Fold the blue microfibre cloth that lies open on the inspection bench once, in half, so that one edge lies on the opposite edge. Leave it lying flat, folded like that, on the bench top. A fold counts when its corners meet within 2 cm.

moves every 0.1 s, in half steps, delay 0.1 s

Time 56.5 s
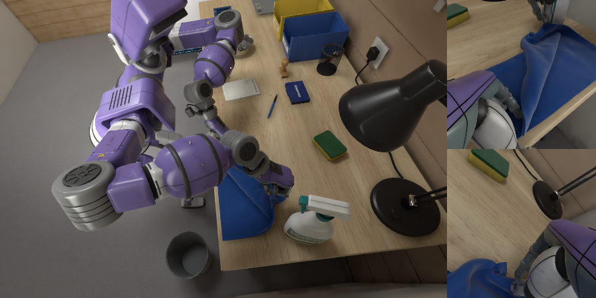C559 R521653302493597475600508501000t515537624i516557625m507543573r490541565e434587281 L477664342466584457406474524028t515483624i515424625m507457575r490460566e495611439

Rt500497500i499503500
R500502500 Li500498500
Rt500494500i499506500
R500504500
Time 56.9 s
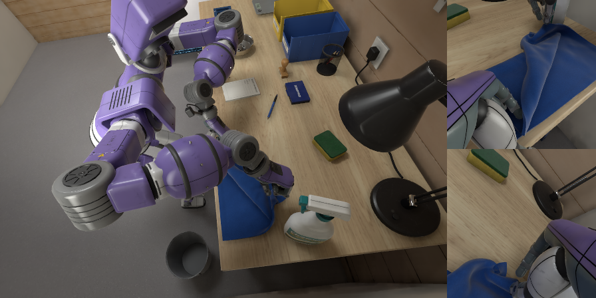C559 R521653302493597475600508501002t515534624i516559625m507543575r490541566e434587281 L477664342466584457406474524028t515483624i515424626m507457575r490460566e495611439

Rt500495500i499505500
R500504500t500496500i499504500
R500504500t500495500i500505500 Li499498499
R500506500t500495500i500505500
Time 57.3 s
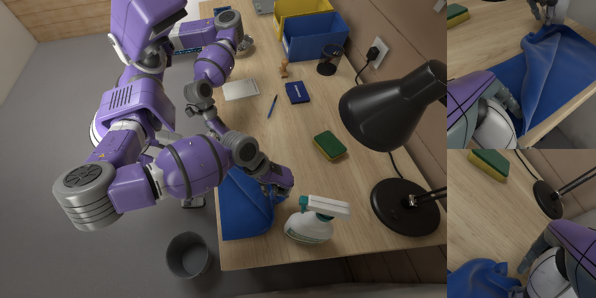C559 R521653302493597475600508501011t515528624i515565625m507543575r490541566e435587281 L477664342466584457406474524028t515483624i515424626m507457575r490460566e495611439

R501506498t500495500i500504500
R500506500t500495500i500505500
R500508500t500496500i500504500
R500510500t501495500i500505500 Li500499501
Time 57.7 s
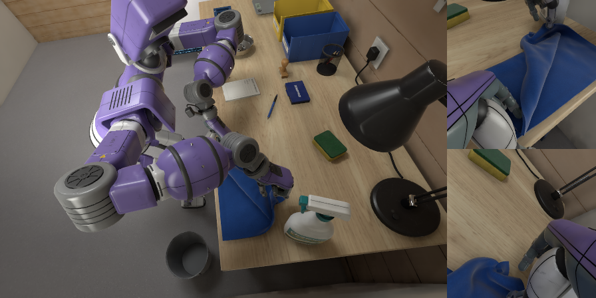C559 R521655302493597475600508501020t515523624i515571625m507543575r490541566e435588281 L477664341466584457406474524028t515483624i515423625m507457575r490460566e495611439

R500514500i500504500
R502516501t500495500i500505500
R502522501t500496500i500504500
R500526500t500496500i500504500
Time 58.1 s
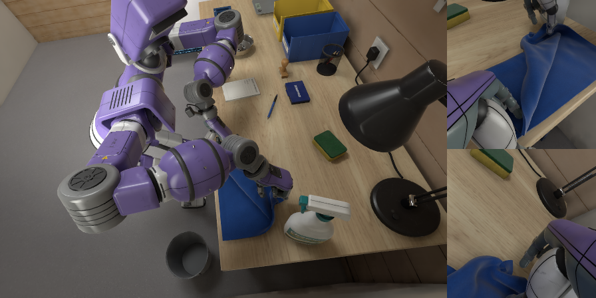C559 R521658302493597475600508501027t515518624i515577625m507543575r490541566e436589280 L477664342466584457406474524028t515483624i515424626m507457575r490460566e495611439

R498530499i500502500
R500530500
R500528500
R500522500
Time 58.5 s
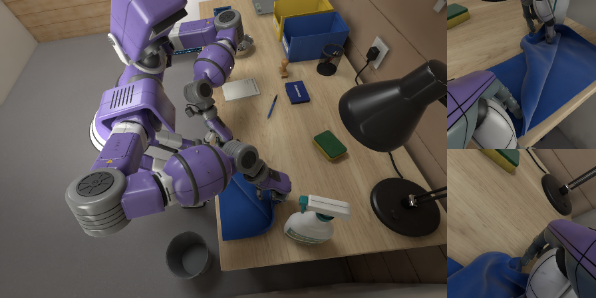C559 R521664303493597475600508501032t515515624i515579625m507543575r490541566e437592279 L477664342466584457406474524028t515483624i515424626m507457575r490460566e495611439

R500516500
R500514500
R501514498t500497500i500503500 Li500499500
R503512500503498500500i500504500
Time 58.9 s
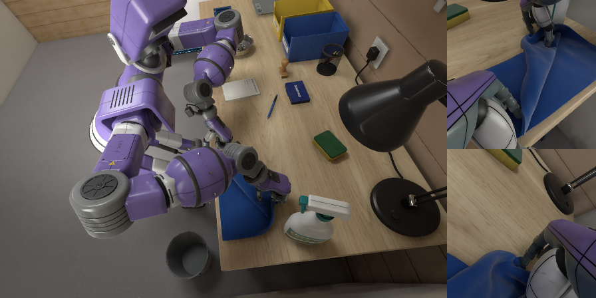C559 R521666303493597475600507501032t514514624i515578625m507543575r490541566e438593279 L477664342466584457406474524028t515483624i515423626m507457575r490460566e495611439

R503512500503496500500t501495501i501508501
R503512500500496500500i501509501
R506512499500496500500t502495501i501510501
R506512499500496500500t502494500i501510500
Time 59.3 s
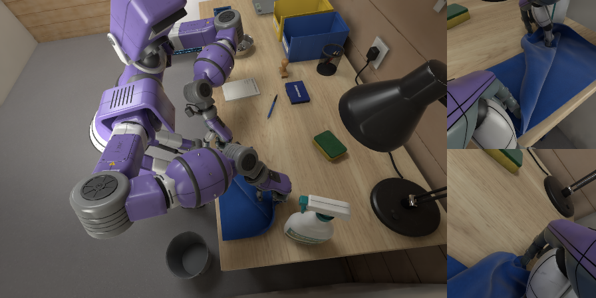C559 R522665303495597475600506503037t514510625i515582626m507543575r490541566e438594278 L477664342466584457406474524028t515483624i515423626m507457575r490460566e495611439

R504512498502496501500t502493499i501511499
R504514498502496501500t502493499i501511499
R506512499t502491499i502511499
R504512501500496500500 Li500500499
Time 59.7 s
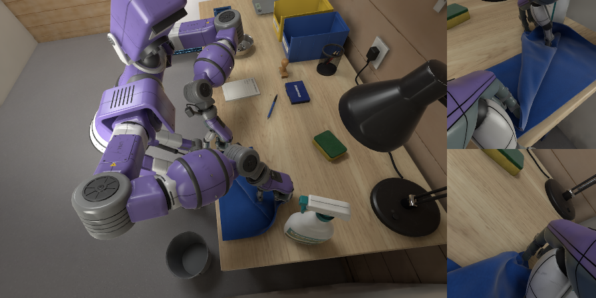C559 R523666303496597476600505506048t515504624i515591625m507543575r490541566e438594278 L477664342466584457406474524028t515483624i515423626m507457575r490460566e495611439

R504512501t502492500i502509500
R504512501t502494500
R503512500502498501500t503493500i502507499
R503512500t503494500 Li500500501
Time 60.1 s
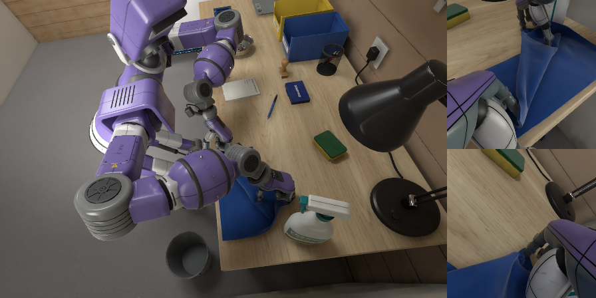C559 R525666304498597475600504508059t514497624i515598625m507543575r490541566e439595278 L477664342466584457406474524028t515483624i515423625m507457575r490460566e495611439

R504512501500498503500t503493499i502507498
R504512501499498502500
R506510499500498500500t503493499i502508499
R506510499502498501500t503494499 Li499500500
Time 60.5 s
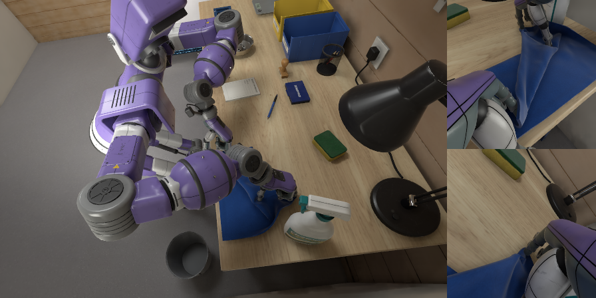C559 R526666304498597475599504509064t515492624i515601624m507543575r490541566e439596278 L477664342466584457406474524028t515483624i515423625m507457575r490460566e495611439

R506510499502498501500t503493498i502508498 Li499501500
R504510501i501504498
R502508501500498500500i500501499
R500508500t503498499i500498500
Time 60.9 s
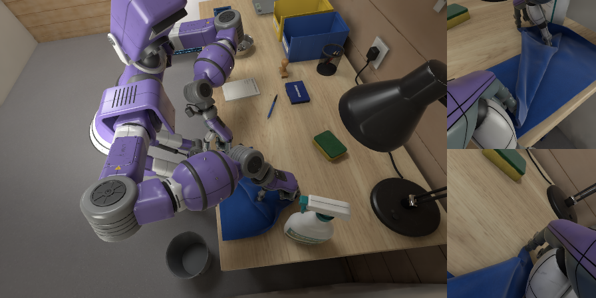C559 R527666304499597475599504510073t515487622i516607623m507543575r490541566e440597278 L477664342466584457406474524028t515483624i515424625m507457575r490460566e495611439

Rt503499499i500496501
Rt503501500i500494502
Rt505503501i500492503
Rt506505501i500491503
